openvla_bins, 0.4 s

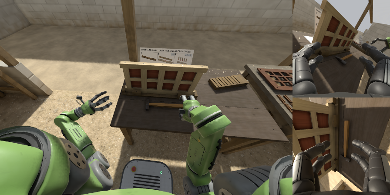R 199 48 540, 8 -7 99, -1 100 7, 50, tips 18 -33 147, 18 33 147, -18 33 147, -18 -33 146. L -241 3 636, 84 -49 24, 44 36 -82, 94, tips 18 55 147, 18 -55 147, -18 -55 146, -18 55 146. Base. Head 6 53. Camera 1414, 0 -61 -80

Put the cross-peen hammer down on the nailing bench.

130 130 123 132 129 129 102 128 128 128 128 128 128 128 128 128 128 128 128 128 128 128 128 128 128 190 128 128 128 128 128 128 128 128 128 128 128 128 128 128 128 128 128
